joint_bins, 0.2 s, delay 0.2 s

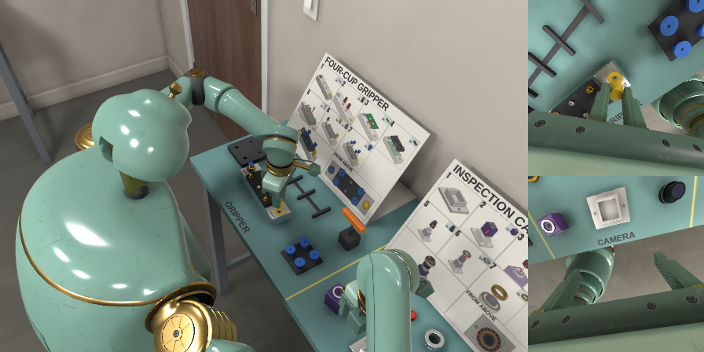R joints 132 78 -105 130 145 -120 93, 375 -333 996, -1 0 -100, 0 -100 0, 110. L joints 97 32 -90 110 -130 109 169, 459 104 883, 0 0 -100, -82 -57 0, 20. Torso joints 246. Base. Camera 30 -563 1828, 34 59 -73, 87 -50 0

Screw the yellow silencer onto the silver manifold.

128 128 128 128 128 128 128 255 124 127 127 126 125 125 128 0 128 128 128 128
